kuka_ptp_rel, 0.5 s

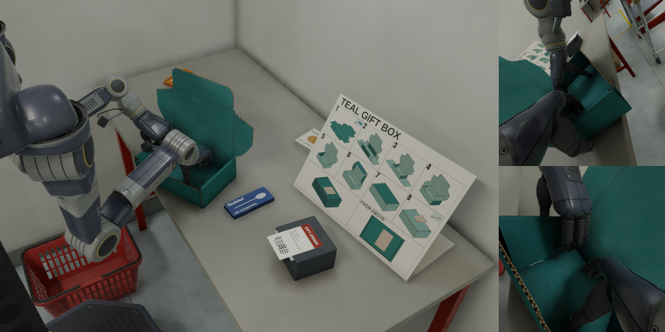R joints -56 15 39 86 7 -63 -27, 466 18 815, 2 1 -100, 76 65 2, 91, tips 15 -8 124, 21 98 125, 4 98 124, -13 100 122, -28 100 105. L joints 40 8 -33 93 46 -84 -81, 438 143 834, 18 -6 -98, -29 95 -11, 51, tips 15 -14 124, 22 -80 125, 4 -80 125, -12 -80 122, -28 -82 110. Torso joints 634. Base. Camera -60 -914 1774, 47 59 -66, 78 -62 0

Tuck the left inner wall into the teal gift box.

R: GRIP(87.5)
L: PTP_REL {A1 1.58, A2 -8.87, A3 0.92, A4 6.03, A5 -6.14, A6 8.38, A7 -10.92}
L: GRIP(48.4)
L: SET_index({index_x 0.0, index_y 1.0, index_z 0.0})
L: SET_middle({middle_x 0.0, middle_y -1.4, middle_z 0.1})
